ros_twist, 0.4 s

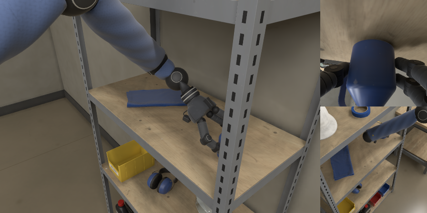R 639 -941 52, -40 -66 -63, 86 -52 0, 70, tips 0 -49 177, 15 43 178, -15 43 178. Camera -25 -826 557, 86 13 -50, 14 -99 -2

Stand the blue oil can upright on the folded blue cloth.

twist: {linear: {x: 0.105, y: 0.098, z: 0.048}, angular: {x: 0.01, y: 0.00, z: 0.51}}
gripper: {position: 0.055}
thumb: {thumb_x: 0.000, thumb_y: 0.000, thumb_z: 0.000}
index: {index_x: 0.000, index_y: 0.000, index_z: 0.000}
middle: {middle_x: 0.000, middle_y: 0.000, middle_z: 0.000}
